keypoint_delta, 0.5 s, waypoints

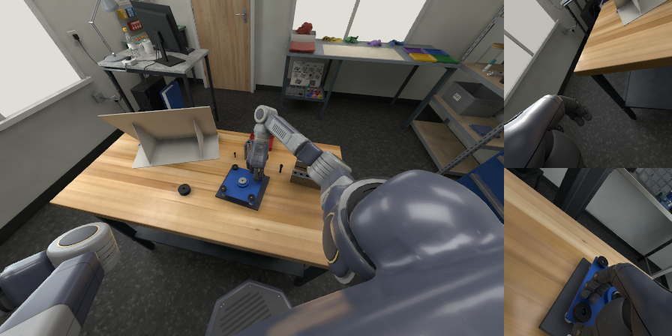R 37 572 452, 1 100 0, -28 0 -96, 33, tips 15 23 124, 24 71 126, 6 71 125, -10 41 66, -22 39 59. L -596 493 16, 0 100 0, 50 0 -86, 73, tips 15 -3 125, 24 -91 126, 6 -91 126, -10 -40 66, -21 -39 60. Base. Head -30 50. Camera 1437, 0 76 65, 100 0 0

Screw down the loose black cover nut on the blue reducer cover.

R500500500497501489503501511t501500500i500491499m500491500l500500500 L500500500502500496499500504t500501500i500500500m500500500r500500500l500500500 B500500500 E501499
